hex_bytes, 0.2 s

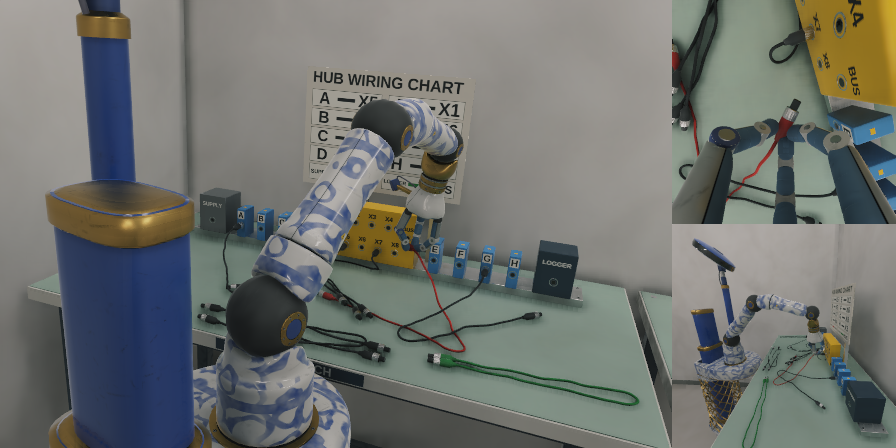R 202 431 1212, -14 97 20, 93 7 35, 8, tips 0 -15 147, 6 9 145, -7 7 144. Base. Camera 545, 2 31 95, 100 -6 0

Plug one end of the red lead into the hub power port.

9916217B372E8299BBFFF8008327E77D07E77D08317DE7D4800800800
